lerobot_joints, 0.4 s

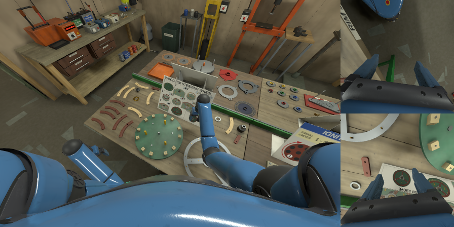R joints -1 18 90 0 -108 5, 541 -205 105, 0 1 -100, 6 100 1, 75. L joints 50 -7 120 0 -113 -20, 270 442 101, 0 0 -100, -50 86 0, 94. Torso joints 789. Base. Camera 101 -1 848, 55 -1 -83, -2 -100 0
{"right_j1.pos": -1.1, "right_j2.pos": 17.9, "right_j3.pos": 90.4, "right_j4.pos": 0.3, "right_j5.pos": -107.9, "right_j6.pos": 4.9, "right_grip.pos": 80, "left_j1.pos": 50.2, "left_j2.pos": -7.4, "left_j3.pos": 120.5, "left_j4.pos": 0.1, "left_j5.pos": -113.3, "left_j6.pos": -19.8, "left_grip.pos": 100, "t1.pos": 789.2, "forward.pos": 0.0, "left.pos": 0.0, "turn_left.pos": 0.0}

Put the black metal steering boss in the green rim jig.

{"right_j1.pos": 11.0, "right_j2.pos": 13.2, "right_j3.pos": 96.5, "right_j4.pos": 0.1, "right_j5.pos": -109.8, "right_j6.pos": -5.4, "right_grip.pos": 80, "left_j1.pos": 50.1, "left_j2.pos": -7.4, "left_j3.pos": 120.5, "left_j4.pos": 0.1, "left_j5.pos": -113.3, "left_j6.pos": -19.7, "left_grip.pos": 100, "t1.pos": 789.2, "forward.pos": -0.2, "left.pos": 0.1, "turn_left.pos": 0.0}
